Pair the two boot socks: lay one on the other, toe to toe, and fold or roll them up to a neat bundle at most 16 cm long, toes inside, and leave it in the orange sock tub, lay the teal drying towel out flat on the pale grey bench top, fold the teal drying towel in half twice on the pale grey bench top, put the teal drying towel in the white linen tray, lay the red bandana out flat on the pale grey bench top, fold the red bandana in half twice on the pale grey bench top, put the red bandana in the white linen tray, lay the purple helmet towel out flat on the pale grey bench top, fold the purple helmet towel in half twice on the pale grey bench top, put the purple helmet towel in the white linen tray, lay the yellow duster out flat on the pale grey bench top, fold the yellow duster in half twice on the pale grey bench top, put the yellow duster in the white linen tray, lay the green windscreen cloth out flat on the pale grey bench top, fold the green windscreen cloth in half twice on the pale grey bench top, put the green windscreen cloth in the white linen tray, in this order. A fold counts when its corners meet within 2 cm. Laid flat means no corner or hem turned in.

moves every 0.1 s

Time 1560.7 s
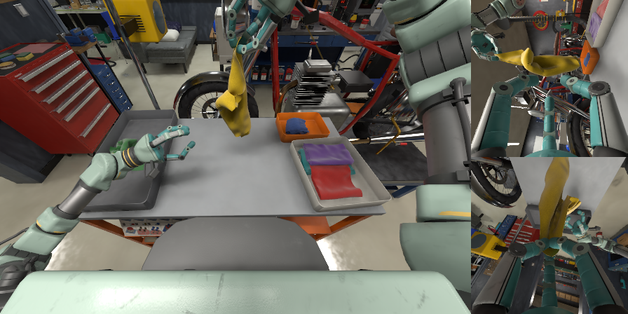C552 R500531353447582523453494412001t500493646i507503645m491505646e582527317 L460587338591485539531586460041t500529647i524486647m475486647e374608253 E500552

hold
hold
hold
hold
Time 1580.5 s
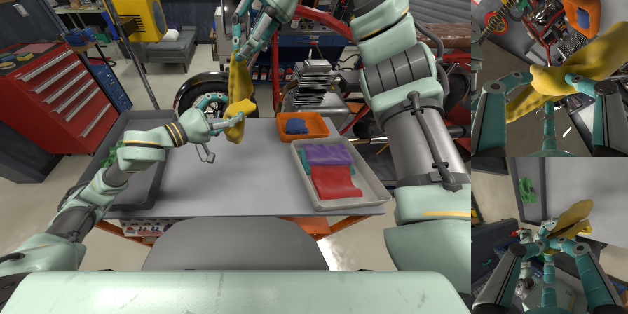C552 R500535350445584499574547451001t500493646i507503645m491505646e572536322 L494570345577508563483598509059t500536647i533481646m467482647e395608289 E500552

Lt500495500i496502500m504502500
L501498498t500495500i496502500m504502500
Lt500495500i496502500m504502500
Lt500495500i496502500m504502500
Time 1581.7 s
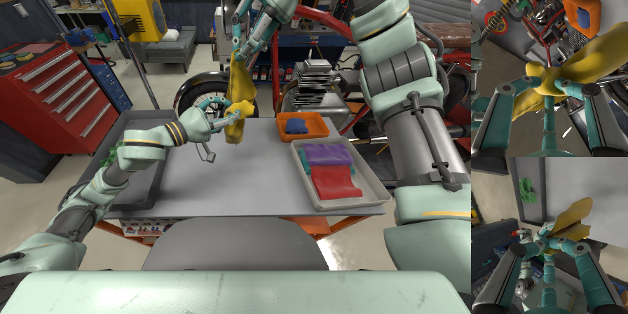C552 R500535350445584499574547451001t500493646i507503645m491505646e572536322 L494570345577508563483598509026t500518647i520489646m481489647e395607290 E500552

Lt500495500i496502500m505502500
Lt500495500i496502500m505502500
Lt500495500i496502500m505502500
L501498499t500495500i496502500m505503500
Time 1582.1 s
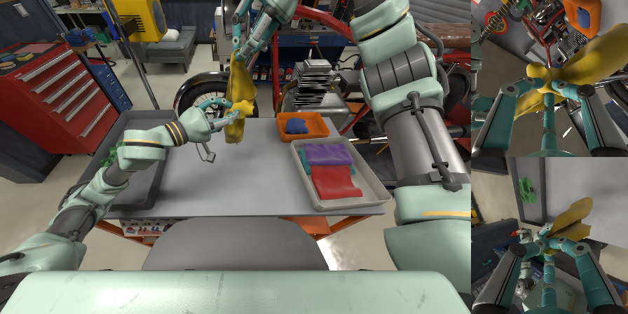C552 R500535350445584499574547451001t500493646i507503645m491505646e572536322 L494570345577508563483598509015t500512647i516491647m486491647e396607290 E500552

Lt500495500i496503500m505503500
Lt500495500i496503500m505503500
Lt500494500i495503500m505503500
Lt500493499i494503499m506504499
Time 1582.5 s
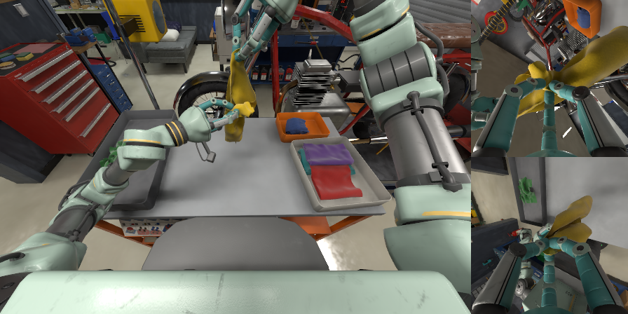C552 R500535350445584499574547451001t500493646i507503645m491505646e572536322 L494570345577508563483598509009t500508648i513492648m489494648e396607290 E500552

Lt500493499i494504499m507504499
Li493505499m507504499
Lt500497498i492505498m503503498
R501499499501499500500 Lt500493497i492505496m508505496
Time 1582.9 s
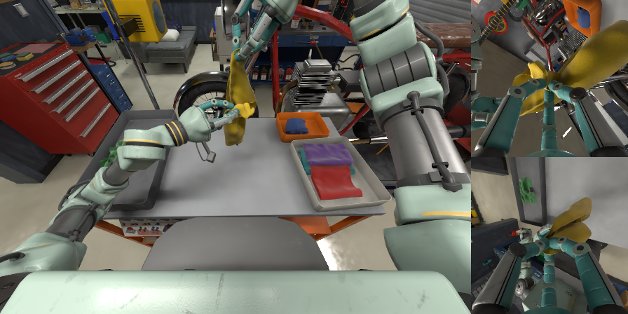C552 R500535350445584499574547451001t500493646i507503645m491505646e572536322 L494570345577508563483598509006t500507649i512493650m490494649e396607290 E500552

R501499499502496502500 L499499498t500488494i487508492m514508492
R502499499505493504500 L497499498499501499500t500484492i483511489m519511489
R503499499507489507500 L494499498498502498500t500484491i482511488m520512487
R504500499509485509500 L491499498497502497500
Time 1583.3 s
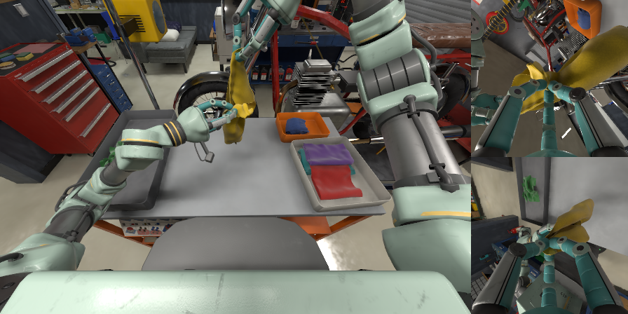C552 R500535350442581499575553460001t500493646i507503645m491505646e572539323 L493570345578508562484598508004t500506648i510493649m491494649e394607289 E500552

R504500499510483510500e502521502 L489499498497502496500m519512488
R504500499511482510500e503519501 L489499498497502496500
R504499500512483510500 L489498499497502496500
R505499500512483510500 L489498498497502496500
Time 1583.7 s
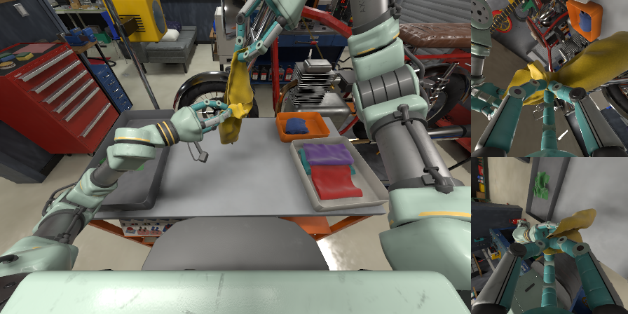C552 R501534350434575496574565482001t500493646i507503645m491505646e573545323 L489570344580507560488599504004t500506648i510493648m491494649e390605286 E500552

R504499500511483511500 L489498498497502496500
R504499500511482511500 L488499498497502496500
R505500500511482510500 L487500499497502497500
R505500500511482510500 L487500499497502497500
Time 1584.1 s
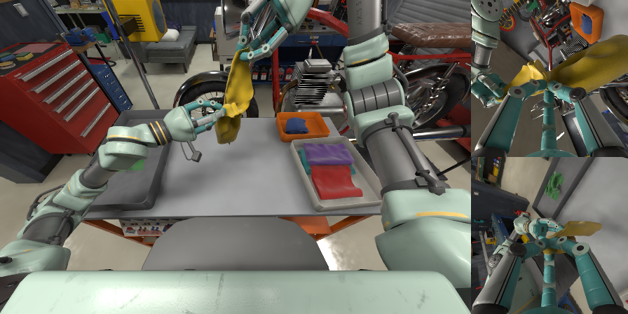C552 R503534351426567491567574505001t500493646i507503645m491505646e572551324 L485570344581506558492600501004t500506648i510493648m491494649e385603283 E500552

R505500500511483510500 L486500498497502497500
R505499500511483510500 L486500498497502496500
R506499500511483510500 L485501498497502496500
R506499500511483510500 L486501498497501496500
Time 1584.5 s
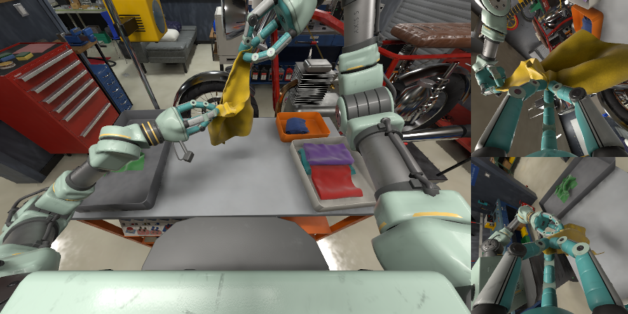C552 R504534351422560484555579527001t500493646i507503645m491505646e570555324 L480570344583504556497600498004t500506648i510493648m491494649e379600279 E500552

R506500500509486508500 L488500498497501497500
R504500500506490506500 L491499499
R503499499504494503500
L498499499
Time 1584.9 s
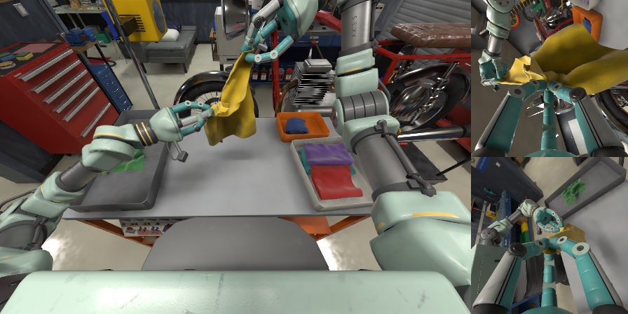C552 R505534351420556479546580538001t500493646i507503645m491505646e569557324 L477570344583504555499600495004t500506648i510493648m491494649e375597276 E500552

hold
hold
hold
hold
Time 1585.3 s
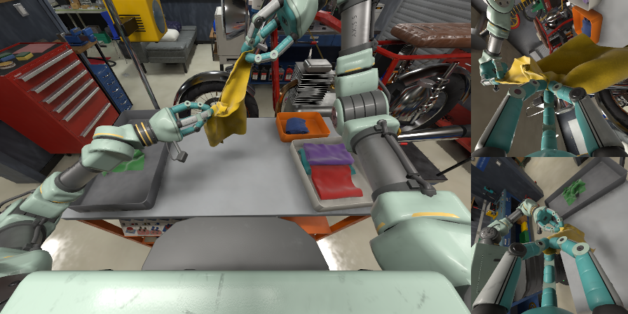C552 R505534351420556479546580539001t500493646i507503645m491505646e569557324 L477571344583504555499600495004t500506648i510493648m491494649e375597276 E500552

hold
hold
hold
hold
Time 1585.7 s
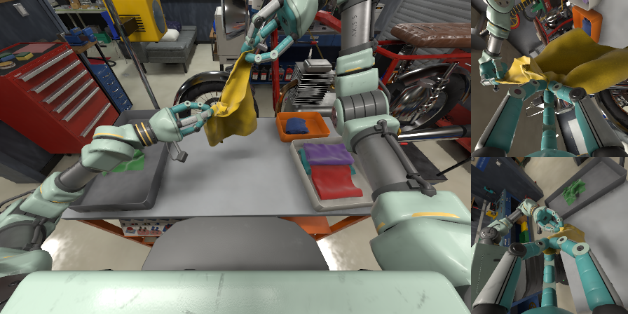C552 R505534351420556479546580539001t500493646i507503645m491505646e569557324 L477571344583504555499600495004t500506648i510493648m491494649e375597275 E500552

hold
hold
hold
hold
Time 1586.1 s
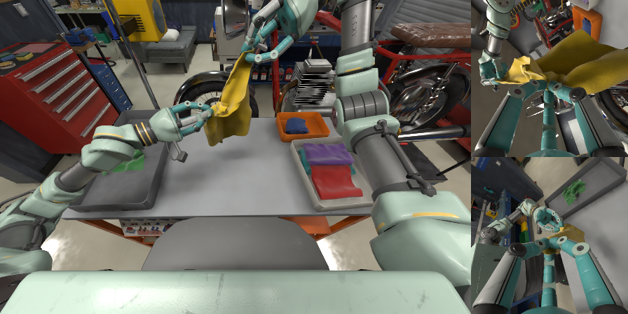C552 R505534351420556479546580539001t500493646i507503645m491505646e569557324 L477571344583504555499600495004t500506648i510493648m491494649e375597275 E500552

hold
hold
hold
hold
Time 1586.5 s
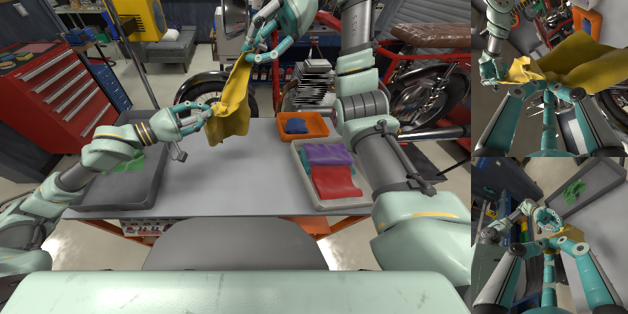C552 R505534351420556479546580539001t500493646i507503645m491505646e569557324 L477571344583504555499600495004t500506648i510493648m491494649e375597275 E500552

hold
hold
hold
hold
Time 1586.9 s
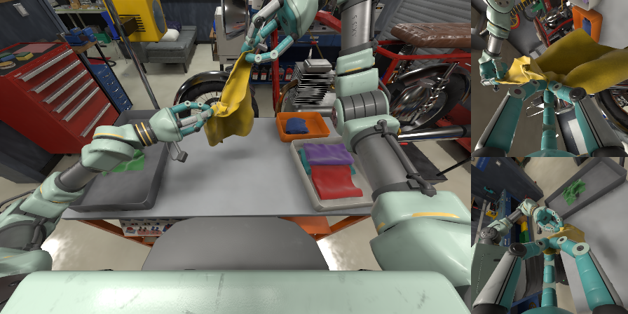C552 R505534351420556479546580539001t500493646i507503645m491505646e569557324 L477571344583504555499600495004t500506648i510493648m491494649e375597275 E500552

hold
hold
hold
hold
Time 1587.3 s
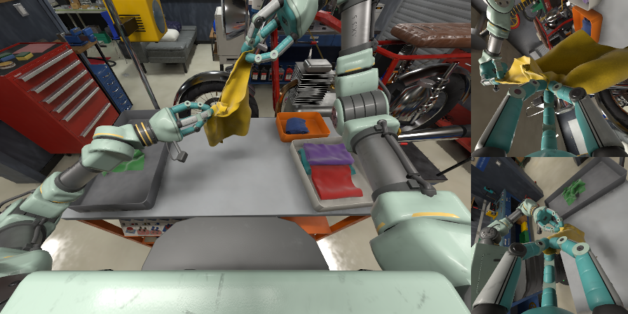C552 R505534351420556479546580539001t500493646i507503645m491505646e569557324 L477571344583504555499600495004t500506648i510493648m491494649e375597275 E500552

hold
hold
R501499499498503499500
R501499498495507498500
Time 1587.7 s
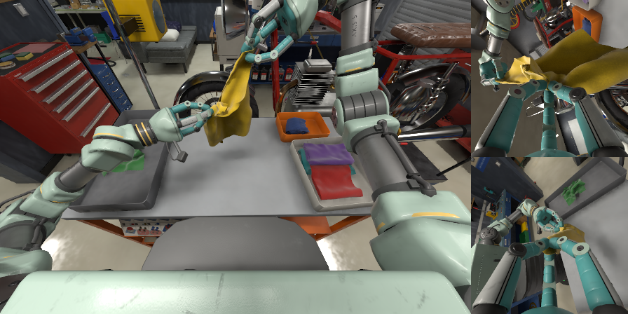C552 R505534351420557479547580538001t500493646i507503645m491505646e569557324 L477571344583504555499600495004t500506648i510493648m491494649e375597275 E500552

R501498498491512496500
R501498497489516495500
R500498497488518494500
R500498497487519493500
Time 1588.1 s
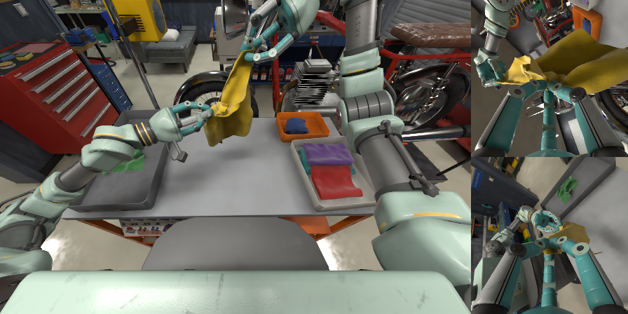C552 R505534351420559485555580522001t500493646i507503645m491505646e571557324 L477571344583504555499600495004t500506648i510493648m491494649e375597275 E500552

R500498498487519493500
R500498498486519493500
R500498498486519493500
R501498498487519493500
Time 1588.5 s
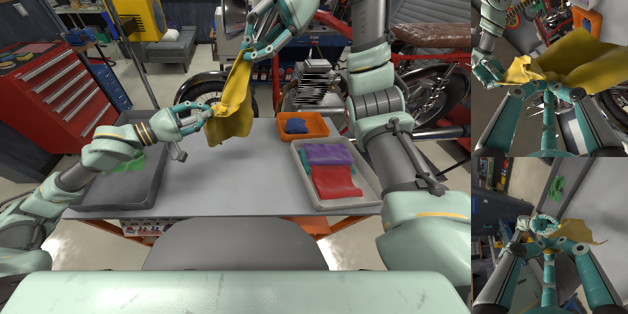C552 R504534351423564493564576493001t500493646i507503645m491505646e574555323 L477571344583504555499600495004t500506648i510493648m491494649e375597276 E500552

R500498498487519493500
R500498498487519493500
R500498498487519494500
R500498499487519494500
